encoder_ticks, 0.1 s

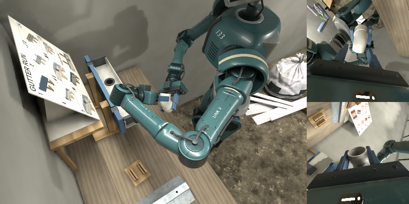R joints 38 11 -80 108 -138 21 -147, 280 234 275, 5 99 -15, -82 12 56, 49. L joints 83 67 -86 104 -42 98 115, 316 234 341, -60 -52 -61, 80 -40 -44, 56. Torso joints 504. Base. Camera 261 772 1043, 9 -59 -80, -99 -16 0
2477,2169,1143,3278,474,2282,371,49,2988,2809,1066,3229,1571,3163,3356,56,504,0,0,2048

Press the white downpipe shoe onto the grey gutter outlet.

2422,2198,1176,3230,510,2189,402,39,3019,2734,1083,3158,1514,3185,3340,36,503,0,0,2048
